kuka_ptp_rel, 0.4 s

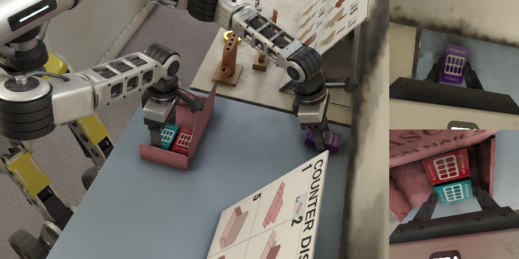R joints 95 0 -103 87 -84 77 -112, 387 77 31, 0 0 -100, 30 -95 0, 83. L joints 81 24 -84 38 70 -64 33, 693 296 26, 40 11 -91, 26 -97 0, 45. Torso joints 328. Base. Camera 818 -431 753, -38 57 -73, 81 58 3

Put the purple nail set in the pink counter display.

R: PTP_REL {A1 3.16, A2 1.14, A3 2.85, A4 1.84, A5 2.61, A6 2.91, A7 0.47}
R: GRIP(89.8)
L: PTP_REL {A1 3.12, A2 2.72, A3 0.86, A4 6.37, A5 -0.50, A6 -5.34, A7 2.59}
L: GRIP(41.1)
